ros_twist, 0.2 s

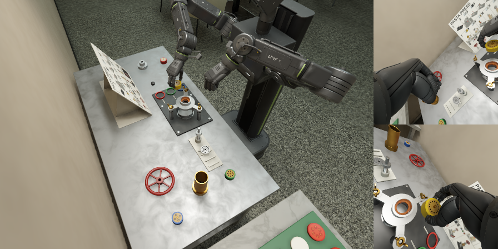R 478 -63 205, 0 -1 -100, 92 39 0, 39, tips 13 15 104, 20 67 105, 5 66 105, -9 36 47, -18 35 43. L 441 168 344, 0 -1 -100, -99 16 0, 0, tips 18 -37 67, 15 -39 104, 5 -37 62, -8 -34 55, -19 -33 50. Base. Camera 816 653 916, -29 -53 -80, -88 48 0

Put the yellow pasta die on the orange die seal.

right_twist: {linear: {x: -0.050, y: 0.098, z: -0.092}, angular: {x: 0.03, y: -0.01, z: 0.24}}
right_gripper: {position: 0.024}
right_thumb: {thumb_x: 0.000, thumb_y: 0.000, thumb_z: 0.000}
right_index: {index_x: 0.000, index_y: 0.000, index_z: 0.000}
right_middle: {middle_x: 0.000, middle_y: 0.000, middle_z: 0.000}
right_ring: {ring_x: 0.000, ring_y: 0.000, ring_z: 0.000}
right_little: {little_x: 0.000, little_y: 0.000, little_z: 0.000}
left_twist: {linear: {x: 0.000, y: 0.000, z: 0.000}, angular: {x: 0.00, y: 0.00, z: 0.00}}
left_gripper: {position: 0.000}
left_thumb: {thumb_x: 0.000, thumb_y: 0.000, thumb_z: 0.000}
left_index: {index_x: 0.000, index_y: 0.000, index_z: 0.000}
left_middle: {middle_x: 0.000, middle_y: 0.000, middle_z: 0.000}
left_ring: {ring_x: 0.000, ring_y: 0.000, ring_z: 0.000}
left_little: {little_x: 0.000, little_y: 0.000, little_z: 0.000}
cmd_vel: {linear: {x: 0.000, y: 0.000}, angular: {z: 0.00}}
